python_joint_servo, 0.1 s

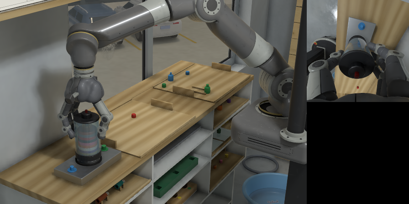R joints -43 41 18 67 -38 88 23, 455 537 131, 0 1 -100, 98 21 0, 72, tips 0 -50 176, 30 34 178, 0 45 178, -30 33 178. Torso joints 664. Base. Camera -487 1555 812, 52 -76 -39, -82 -57 1
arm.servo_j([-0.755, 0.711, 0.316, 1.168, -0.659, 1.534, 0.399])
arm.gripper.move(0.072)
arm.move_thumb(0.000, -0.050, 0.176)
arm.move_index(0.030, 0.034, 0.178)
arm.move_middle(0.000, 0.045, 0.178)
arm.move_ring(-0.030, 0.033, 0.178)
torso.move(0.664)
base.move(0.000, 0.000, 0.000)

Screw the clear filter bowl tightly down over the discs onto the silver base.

arm.servo_j([-0.786, 0.706, 0.262, 1.168, -0.620, 1.531, 0.658])
arm.gripper.move(0.057)
arm.move_thumb(0.000, -0.034, 0.174)
arm.move_index(0.030, 0.027, 0.177)
arm.move_middle(0.000, 0.036, 0.177)
arm.move_ring(-0.030, 0.025, 0.176)
